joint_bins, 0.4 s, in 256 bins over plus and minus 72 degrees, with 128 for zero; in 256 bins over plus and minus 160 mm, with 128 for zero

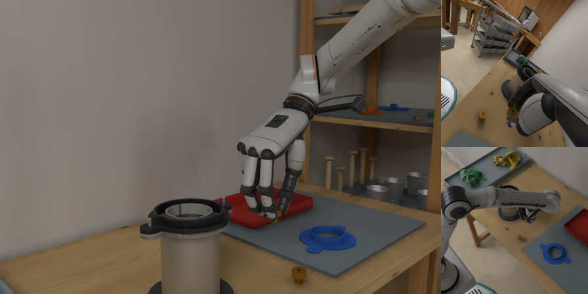R joints 19 26 93 9 95 -149, 578 -39 132, -1 4 -100, 2 100 4, 17, tips 20 47 176, 34 85 178, 8 85 177, -14 61 79, -32 60 72. Torso joints 505. Base. Camera 27 574 404, 74 -64 -18, -65 -76 0

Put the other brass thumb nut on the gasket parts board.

130 135 138 144 106 130 4 128 128 128 128 128 128 128 128 128 128 128 128 128 128 128 128 128 128 128
